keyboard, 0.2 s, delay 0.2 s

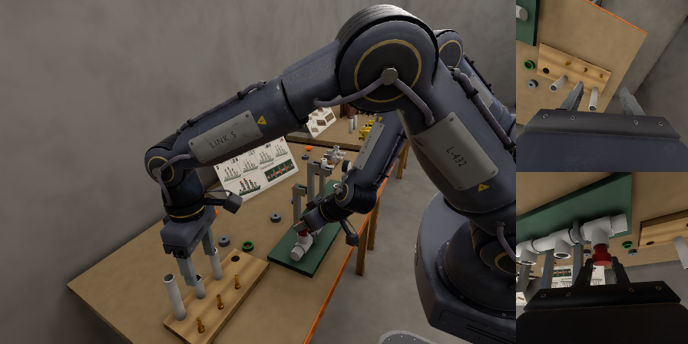R 86 505 641, -46 71 53, -75 0 -66, 34. L -147 387 393, 0 100 0, -27 0 -96, 68. Base. Camera 628, -4 45 89, 100 9 0

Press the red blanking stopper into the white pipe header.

R> f5 x10
